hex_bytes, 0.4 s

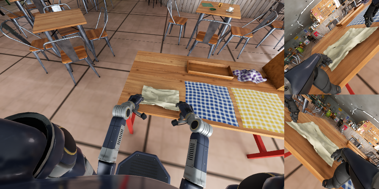R 240 637 308, 0 97 23, -1 -23 97, 76, tips 15 1 124, 21 92 125, 4 92 125, -13 92 122, -27 94 108. L -21 636 361, 9 98 20, -39 22 -89, 79, tips 15 0 124, 21 -93 126, 4 -94 125, -13 -94 122, -28 -96 107. Base. Head 12 54. Camera 661, 0 81 58, 100 0 0

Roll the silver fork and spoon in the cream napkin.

8067BE8FD8008008003568008008008008008008008008008008008008008008007FE83D9028008008002DE800800800800800800800800800800800800800800800800800800800800
